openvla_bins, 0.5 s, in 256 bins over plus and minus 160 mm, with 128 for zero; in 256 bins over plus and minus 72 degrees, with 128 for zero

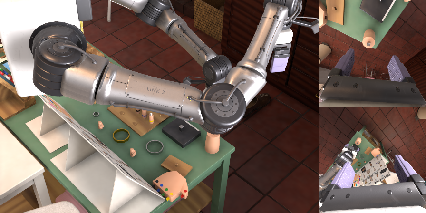R 302 -138 1275, 2 72 69, 14 69 -71, 94. L 189 3 1652, 1 72 69, 46 -62 63, 80. Camera 1350, -2 -72 -69

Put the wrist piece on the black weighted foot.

128 128 128 128 128 128 255 131 156 141 128 131 131 217
